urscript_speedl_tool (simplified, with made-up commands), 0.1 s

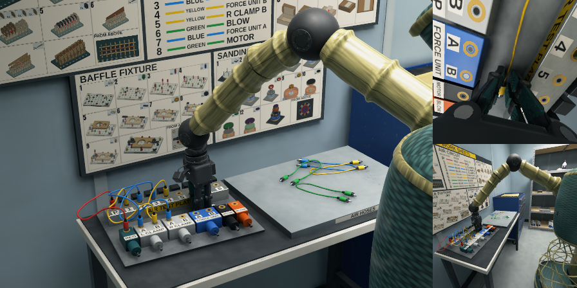R -60 900 1583, 6 100 3, -46 0 89, 12. Base. Camera 931, -1 41 91, 100 2 0

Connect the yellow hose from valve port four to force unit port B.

speedl(in_tool([-0.004, 0.004, -0.029, 0.00, 0.00, 0.00]), a=5)
rq_move(255)
set_base([0.000, 0.000, 0.00])
